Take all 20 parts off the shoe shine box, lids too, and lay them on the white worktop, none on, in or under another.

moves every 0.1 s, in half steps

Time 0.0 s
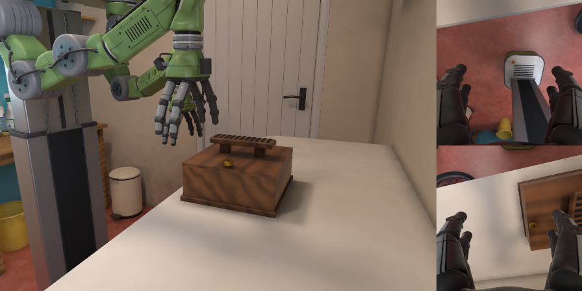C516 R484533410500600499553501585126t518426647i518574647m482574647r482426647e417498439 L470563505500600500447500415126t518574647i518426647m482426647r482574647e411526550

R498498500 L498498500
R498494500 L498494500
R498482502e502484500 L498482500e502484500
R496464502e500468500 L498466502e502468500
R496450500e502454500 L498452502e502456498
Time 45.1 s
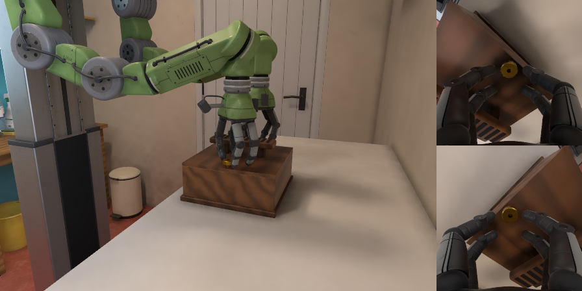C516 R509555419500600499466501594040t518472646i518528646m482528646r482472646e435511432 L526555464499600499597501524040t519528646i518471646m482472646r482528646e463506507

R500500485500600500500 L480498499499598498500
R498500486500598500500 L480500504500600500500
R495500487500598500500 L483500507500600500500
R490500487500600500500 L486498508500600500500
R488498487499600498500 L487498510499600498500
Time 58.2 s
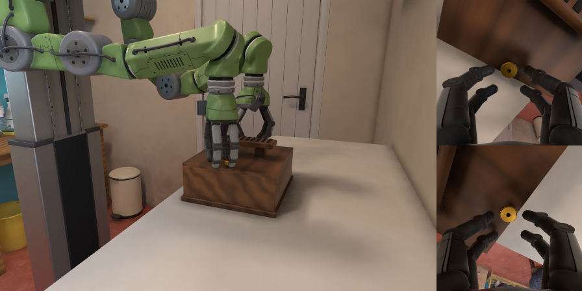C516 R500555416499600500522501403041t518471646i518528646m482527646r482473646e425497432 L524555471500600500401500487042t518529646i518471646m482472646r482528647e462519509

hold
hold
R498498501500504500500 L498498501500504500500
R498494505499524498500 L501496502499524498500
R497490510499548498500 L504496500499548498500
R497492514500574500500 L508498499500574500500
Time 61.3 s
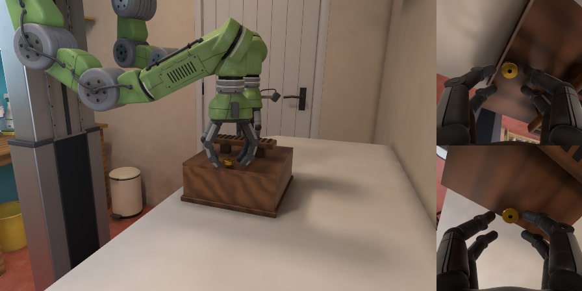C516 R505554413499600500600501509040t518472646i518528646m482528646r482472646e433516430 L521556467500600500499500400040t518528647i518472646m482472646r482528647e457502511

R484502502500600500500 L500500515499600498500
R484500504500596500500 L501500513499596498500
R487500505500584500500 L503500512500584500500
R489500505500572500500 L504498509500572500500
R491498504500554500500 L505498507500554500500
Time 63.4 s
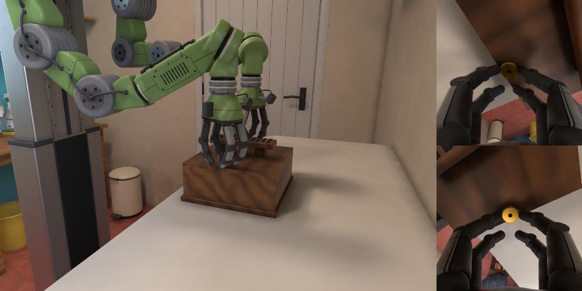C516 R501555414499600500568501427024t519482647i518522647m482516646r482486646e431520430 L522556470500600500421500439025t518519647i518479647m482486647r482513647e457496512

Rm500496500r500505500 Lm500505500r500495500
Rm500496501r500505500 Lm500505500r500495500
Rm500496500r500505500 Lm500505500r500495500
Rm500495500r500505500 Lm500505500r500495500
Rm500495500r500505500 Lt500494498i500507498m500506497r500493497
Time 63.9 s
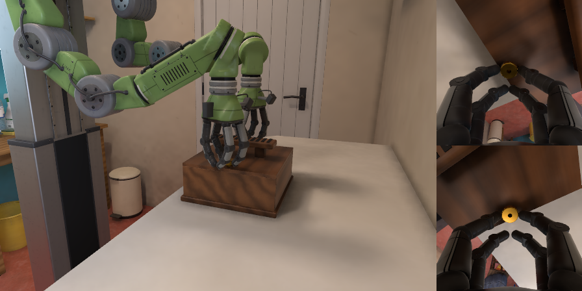C516 R501555414499600500568501427025t518482647i518522647m482510647r482493647e431520430 L523556470500600500421500439025t518520647i518478646m482493647r482507647e457496512

Rm500495500r500503500 Lt500485495i500520493m500518490r500482490
Rt500501500i500499500m500499500 Lt500498500i500502500m500503499r500496499
R498498501500496500500t500511496i500486495m500487493r500514493 L498498501499496498500t500491497i500513496m500514494r500485493
R499498498500480500500t500519492i500474490m500475486r500525485 L496500500500482500500t500483492i500524489m500525486r500474485
R503498497500462500500t500523489i500468485m500469480r500531479e499482498 L494500496500464500500t500478489i500530485m500532480r500469479
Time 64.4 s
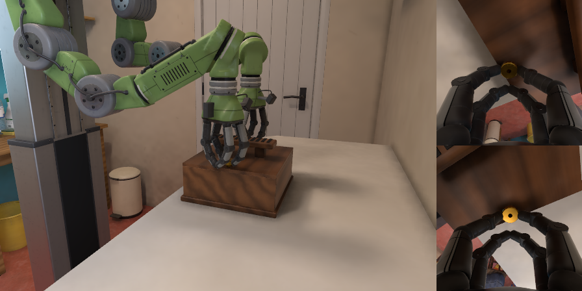C516 R501555414499600501572501431019t518485646i518520646m482507646r482496646e431520430 L522556470500600500424500435019t518517646i518482646m482494646r482505646e457497512

R505498496500444500500m500470481r500530480e499472498 L491500493500444500500m500531480
R507496495499432498500 L490498491500432500500t501479490i500530486m500531480r500469480
R509498496499426498500 L492496490500426500500
R510498498500424500500 L494496490500424500500
R511496500500424500500 L494496490500424500500
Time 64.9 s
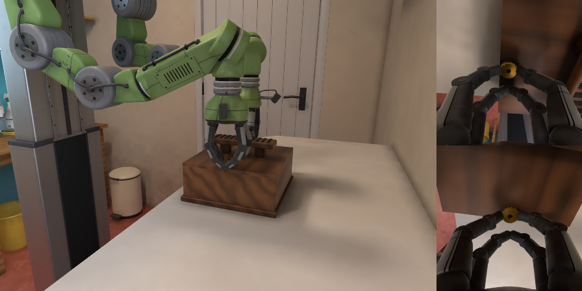C516 R504555413499600500599501485018t518485646i518519646m482506646r482496646e432515430 L521556468500600500476500403018t519516646i518482646m482495646r482504646e456499511

R511496500500426500500e508480499 L496496491500426500500
R510496504500426500500 L498496490500426500500
R509496507500424500500 L498496490500424500500
R507496508502424499500 L501496491500424500500
R506496510502426499500 L503496492500424500500
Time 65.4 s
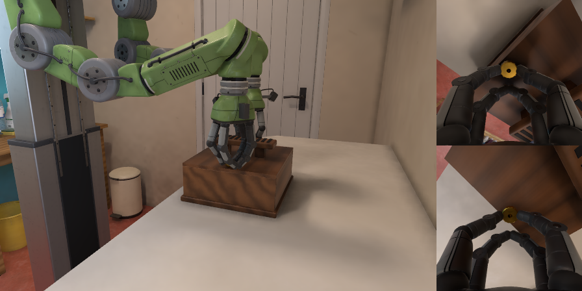C516 R507555413499600499585501553018t518485646i518519646m482506646r482496646e434511430 L522556465499600500543500410018t519516646i518482646m482495646r482504646e458502509

R505496513499426498500 L504498494500424500500
R505496513499426498500 L505498496499424498500
R503496514500424500500 L506496498499424498500
R502496514500424500500 L507498497500424500500
R500496515500424500500 L508498499500424500500
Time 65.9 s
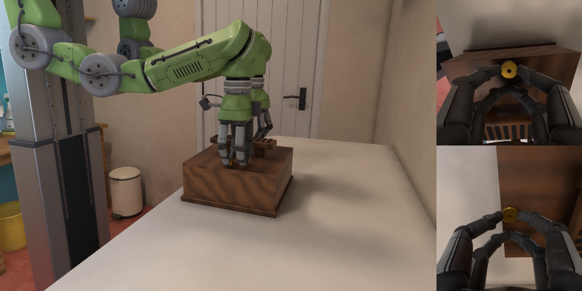C516 R509555415500600499538501593018t518485646i518519646m482506646r482496646e434508431 L523556464500600500588500453018t519516646i518482646m482495646r482504646e461505507

R497496514500426500500 L508496499500426500500
R495496515501426502500 L509496501500426500500
R493496516501426502500 L508496503500424500500
R491496515500426500500e497484503 L507496506500424500500
R488496513500426500500 L507496506500424500500
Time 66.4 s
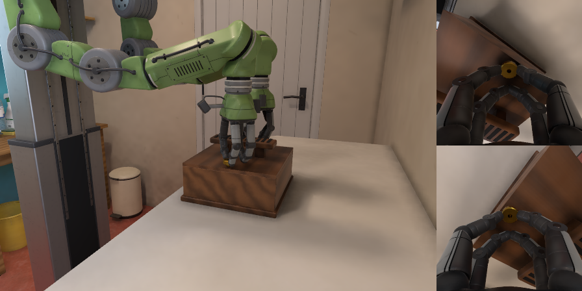C516 R510555419500600499463501593018t518485646i518519646m482506646r482496646e433505432 L526556464499600499596501527018t519516646i518482646m482495646r482504646e463508506

R486496512500424500500 L505496507500424500500
R485496511500426500500 L504496509500426500500
R484496509501426502500 L502496510500424500500
R483496507501424502500 L502496510500424500500t499479490i501529485
R483496505500424500500 L500496511500424500500
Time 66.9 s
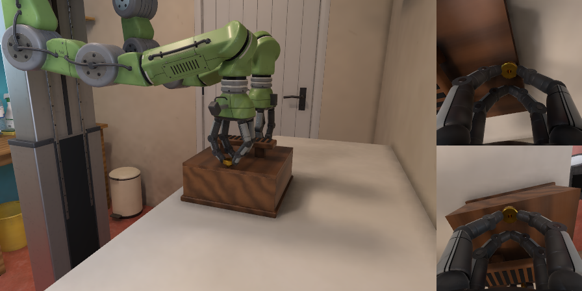C516 R507555422501600500412501547018t518485646i518518646m482506646r482496646e431503433 L528556465500600499556501583018t518516646i518482646m482495646r482504646e465510506

R482496503500426500500 L499496513500426500500t500479490i501529485
R482496503498426501500 L496496512500424500500
R481498501498426501500 L496498512500426500500
R482498499500426500500 L495498513500426500500
R484496498500426500500 L492496512501424502500
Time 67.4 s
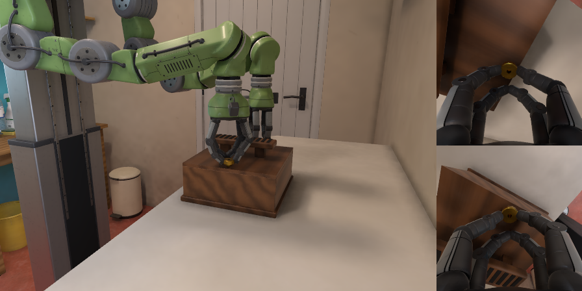C516 R504555423501600500402501479018t518484646i518518646m482506646r482496646e427501434 L529556468501600499490501599018t518516646i518482646m482495646r482504646e465513508

R485496495500426500500 L492496512501424502500
R486496493498426501500 L491496510500426500500
R485496491498426501500 L489494511500426500500
R487496490500424500500 L487494512500424500500
R489496489500424500500 L487496510500424500500
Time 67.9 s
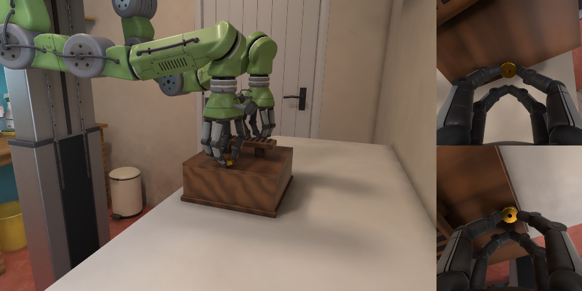C516 R501554421500600501438501421018t518485646i518518646m482506646r482496646e425498434 L527555470501600499428501569018t518515646i518482646m482495646r482504646e464517509

R491494489500426500500 L488496507500426500500e497500503
R493494488500426500500e502496495 L487496505499426503500
R495496487499428498500 L486496503498428501500e496498502
R495496487499434498500 L487496501500434500500
R497496488498446501500 L489496500500446500500
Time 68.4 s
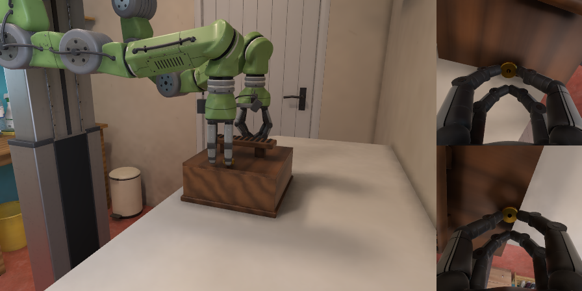C516 R500554418500600501500501400018t518484646i518518646m482506646r482496646e424496433 L525555471501600500400501510018t518516646i518482646m482495646r482504646e462517510

R498496490498460501500 L491496499500460500500
R497496493499472498500 L494496500500472500500
R498494496499486498500e501506497 L496494500500484500500
R499490498 L496492502
L498492501
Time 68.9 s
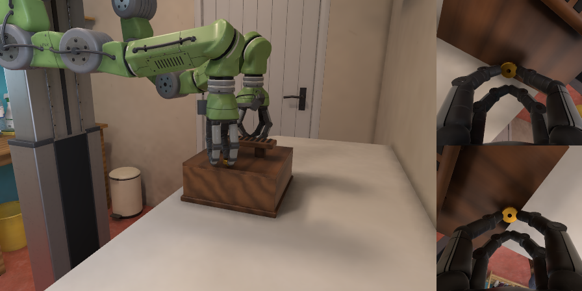C516 R500554417499600501523501403018t518484646i518518646m482506646r482496646e424496432 L524555471500600500401500487018t518516646i518482646m482495646r482504646e462519510

L498492501
hold
R497492499
hold
hold
R496498502500500500500 L496498502500500500500
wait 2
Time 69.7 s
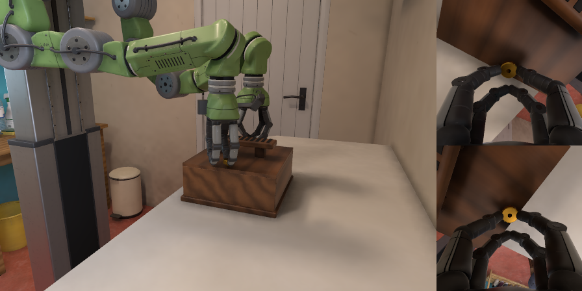C516 R500554417498600501523501403018t518485646i518518646m482506646r482496646e425496432 L524555471500600501401500487018t518516646i518482646m482495646r482504646e462518510

hold
Rt500518492i500476490m500476486r500525485 L496496502t500484493i501525489m500526485r500474485
Rt500507498i500490497m500490496r500510496 Lt500494498i500510497m500510496r500489496
Rt500499500i500501500m500501500r500499500 Lt500501500i500499500m500499500r500501500
Rt500499500 Lt500501500
Rt500499499i500501499m500501499r500499499 Lt500501499i500499499m500499499r500501499
Rt500498499i500501499m500501499r500498499 Lt500502499i500499499m500499499r500501499
Rt500495500i500504500m500505500r500495500 Lt500505500i500496500m500495500r500505500
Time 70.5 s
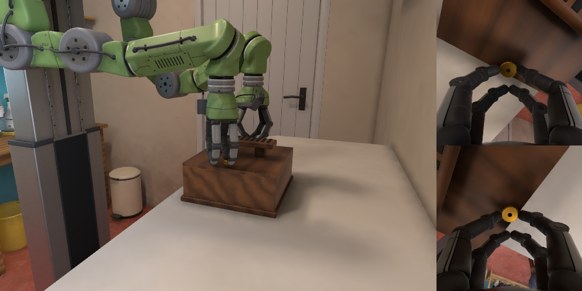C516 R500554417499600500523501403024t518482646i518521646m482509646r482494646e425496432 L524555471500600500401500487023t518518646i518479646m482492646r482507646e462518510

Rt500490501i500511501m500516501r500483501 Lt500511501i500488500m500483500r500517500
Rt500490501i500511501m500518501r500480501 Lt500510501i500489501m500481501r500520500
Rt500495500i500507500 Lt500505500i500494500
Ri500501500 Li500500501m500493500
Ri500498500 Lt500499500i500503500
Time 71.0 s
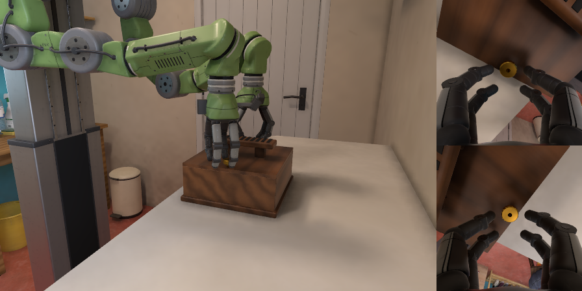C516 R500554417499600501523501403044t518472647i518532646m482527647r482473647e425496432 L524555471500600500401500487044t518529646i518469646m482473647r482527646e462518510

Ri500496500 Li500504500
Ri500497500
R498498501500502500500 L498498501500502500500i500501500
R497496503499520498500 L503496501499520498500
R498494505499544498500 L506494500497544499500
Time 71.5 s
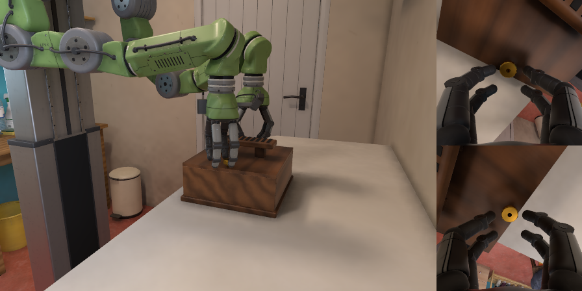C516 R500554417499600500517501402040t518472647i518528646m482528647r482472647e424496433 L524555471501600500400501493040t518528646i518472647m482472647r482528646e462518510

R499496509499570498500 L510496498500570500500
R501496513500590500500 L512498497500588500500
R504498516500598500500 L513498495500598500500
R506498515500600500500 L512498493499600498500
R508500514499598498500 L509498490499598498500
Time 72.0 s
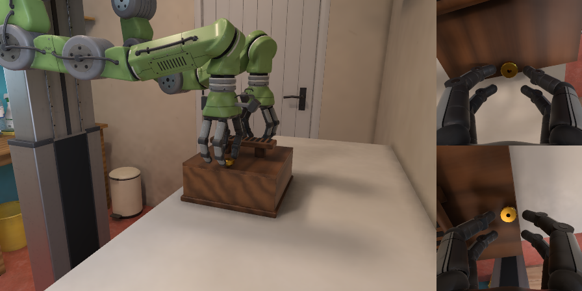C516 R501554420500600500442500419040t518472647i518528646m482528647r482472647e425500433 L527555470500600499425501566040t518528646i518472647m482472647r482528646e464514509

R509500511499598498500 L504498490499598498500
R508500510500600500500 L502500488500600500500
R509498507500600500500 L501500487500600500500
R512498504500600500500 L500498485499598498500
R513500501499600498500 L497498486499600498500
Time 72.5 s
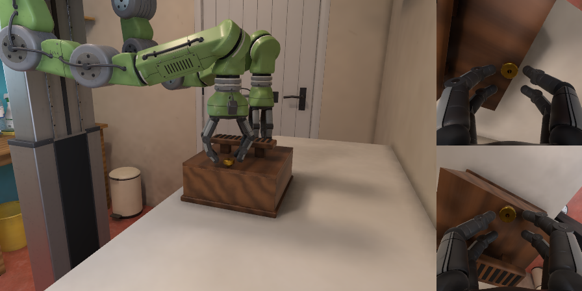C516 R504554422500600500401500487040t518472647i518528646m482528647r482472647e429504434 L529555467500600499497501600040t518528646i518472647m482472647r482528646e465511507

R512500497499600498500 L493498488499600498500
R511498495500598500500 L488496487500598500500e496478495
R510498492500600500500 L487496488500600500500
R509498490499600498500 L485498491499600498500
R505500487499600498500 L484500493499600498500
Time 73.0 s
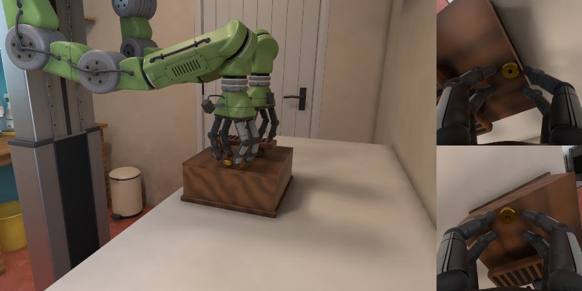C516 R508554421500600499437501578040t518472647i518528646m482528647r482472647e433507433 L527555464500600499584501555040t518528646i518472647m482472647r482528646e464507507

R505498485500600500500 L483498496501598497500
R501500487500598500500 L482498499500598500500
R499500487499598498500 L482500499500600500500
R497498486499598498500 L486500502500600500500
R494498485500600500500 L485500506500600500500
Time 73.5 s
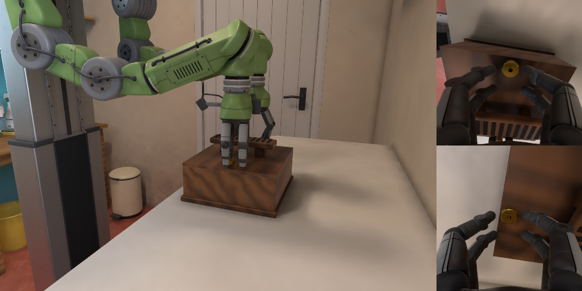C516 R509554417500600499524501597040t518472647i518528646m482528647r482472647e435511431 L524555463499600499594500466040t518528646i518472647m482472647r482528646e461504507

R490498487500600500500 L486498508499600498500
R487500490500600500500 L485500511499600498500
R486500493500600500500 L488500513500600500500e490480508
R485498495500598500500 L492498516500598500500
R485498495499600498500 L493498516500598500500
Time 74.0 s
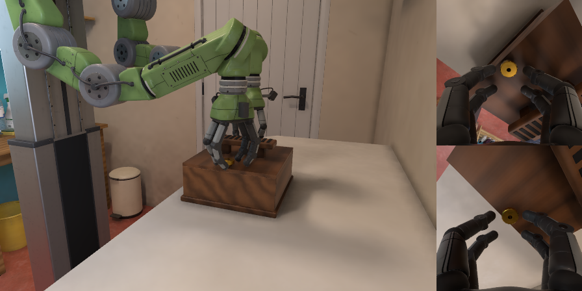C516 R506554414499600499592501540040t518472647i518528646m482528647r482472647e434515430 L521555466499600499530500405040t518528646i518472647m482472647r482528646e457500510

R483500496499600498500 L496500517501600497500
R483500501500600500500e489502500 L500500515499600498500
R484500502500598500500 L502498514500598500500
R487500505500588500500e492500501 L503498514500588500500e505496502
R490500506500574500500 L505498513500574500500
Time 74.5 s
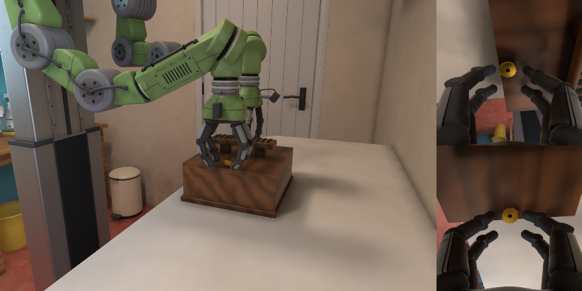C516 R502555413499600500588500453040t518472647i518528646m482528647r482472647e431517430 L521555469500600500445500417040t518528646i518472647m482472647r482528646e456497512

R492498506500558500500 L505498511500558500500
R493498505500542500500 L502498506499542498500
R495500504500522500500 L499500503500522500500
L498498501500508500500
hold
